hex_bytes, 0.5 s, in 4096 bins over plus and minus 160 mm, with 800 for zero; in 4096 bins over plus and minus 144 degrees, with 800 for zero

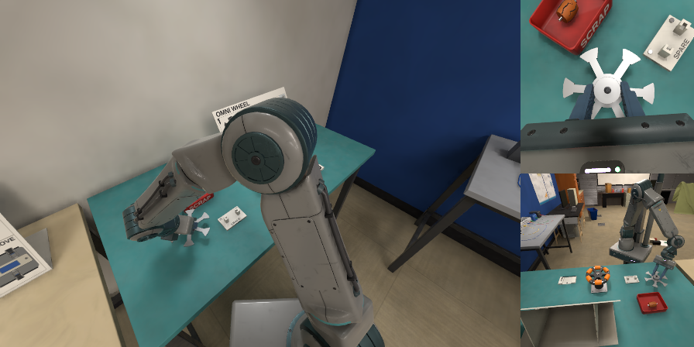R -236 557 355, 7 86 51, 99 1 -15, 37. Base. Head -2 43. Camera 621, 0 68 73, 100 0 0

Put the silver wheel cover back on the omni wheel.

B92927497800800800FFF800800800800800
